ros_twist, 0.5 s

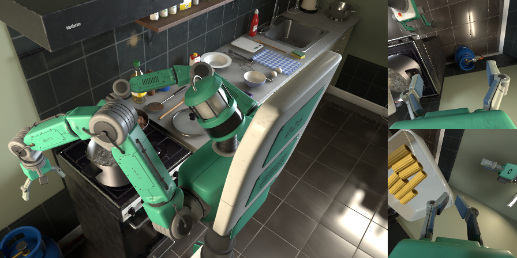R 568 208 319, -1 84 -54, -10 54 83, 15. L 467 477 294, 0 0 -100, 0 100 0, 116. Base. Camera -354 695 1215, 46 -59 -67, -76 -65 4

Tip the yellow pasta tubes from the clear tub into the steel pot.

right_twist: {linear: {x: 0.002, y: -0.023, z: 0.009}, angular: {x: 0.32, y: 0.00, z: 0.00}}
right_gripper: {position: 0.000}
left_twist: {linear: {x: 0.000, y: 0.000, z: 0.000}, angular: {x: 0.00, y: 0.00, z: 0.00}}
left_gripper: {position: 0.116}
cmd_vel: {linear: {x: 0.000, y: 0.000}, angular: {z: 0.000}}
